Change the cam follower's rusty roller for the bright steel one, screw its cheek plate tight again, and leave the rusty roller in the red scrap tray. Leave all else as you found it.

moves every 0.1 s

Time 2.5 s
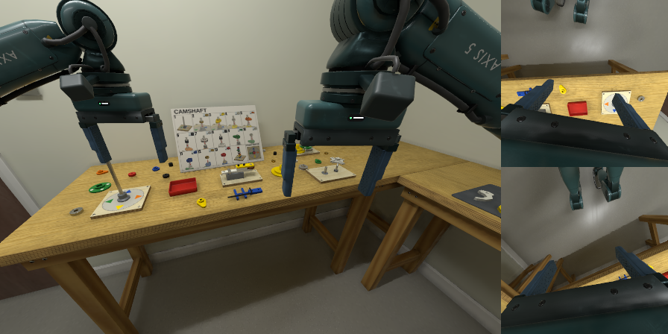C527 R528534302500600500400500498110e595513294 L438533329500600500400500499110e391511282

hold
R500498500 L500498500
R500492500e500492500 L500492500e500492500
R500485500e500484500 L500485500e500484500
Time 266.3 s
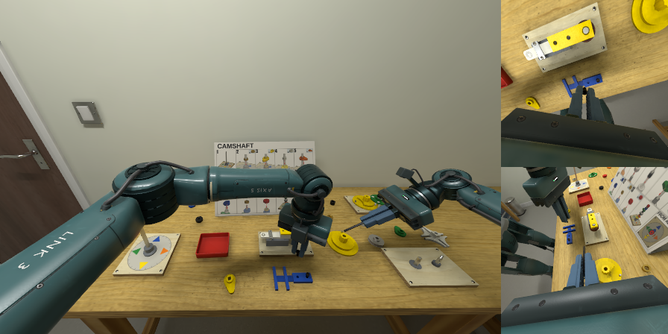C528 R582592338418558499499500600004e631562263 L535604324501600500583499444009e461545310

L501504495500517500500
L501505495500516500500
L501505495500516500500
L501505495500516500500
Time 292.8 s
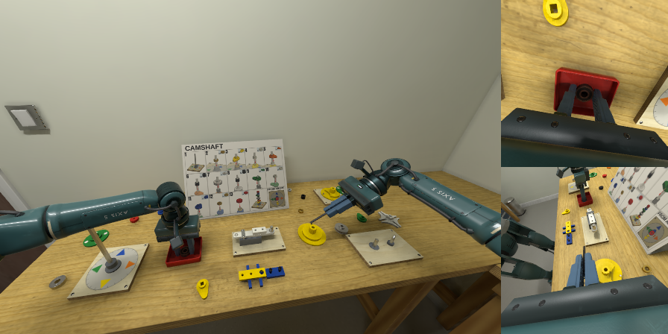C527 R557592348419558487485501599004e617568282 L449625339499600500401499485031e391558292

L500503500501500500500
L500502500
L500500500500500500500
hold
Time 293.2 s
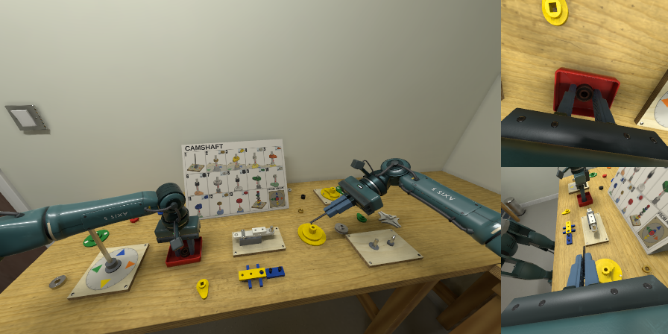C527 R557592348419558487485501599004e617568282 L449625339499600500401499485031e391559292

hold
hold
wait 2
L500500500500500500515
hold
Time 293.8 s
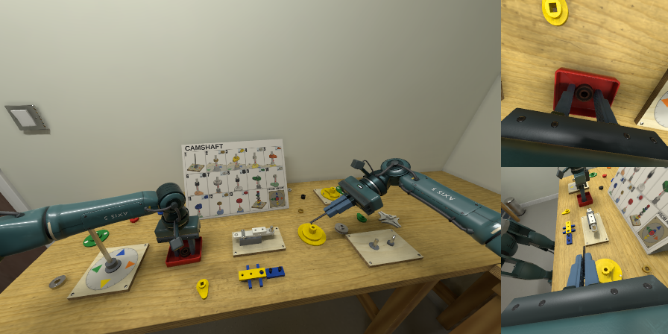C527 R557592348419558487485501599004e617568282 L449625339499600500401499485041e391559292

hold
hold
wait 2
L500490500500500500504
L499479500
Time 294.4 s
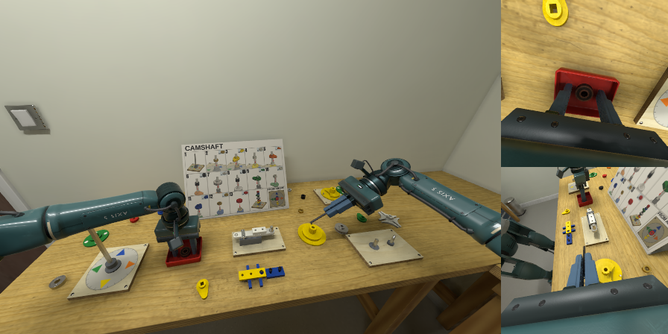C527 R557592348419558487485501599004e617568282 L449623339499600500401499485050e391558292

L499476500
L499477499
L498478494
L497479487
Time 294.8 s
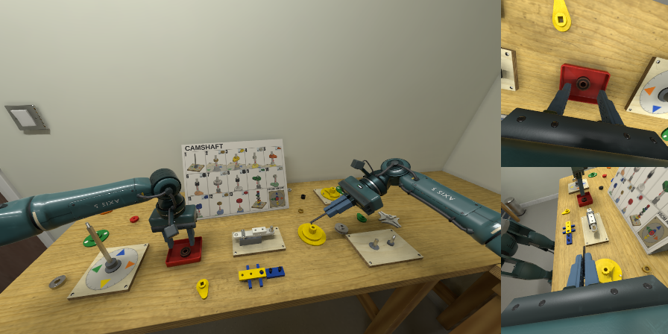C527 R557592348419558487485501599004e617568282 L448613338499600500401499485050e390554291

L494480478
L492481470500501500500
L488483464
L485485461
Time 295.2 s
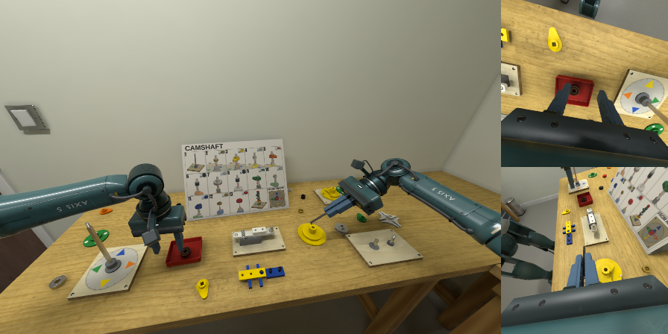C527 R557592348419557487485501599004e617568282 L445605325499600501401499486050e382551283

L481489464
L478492470
L474494474
L470496476
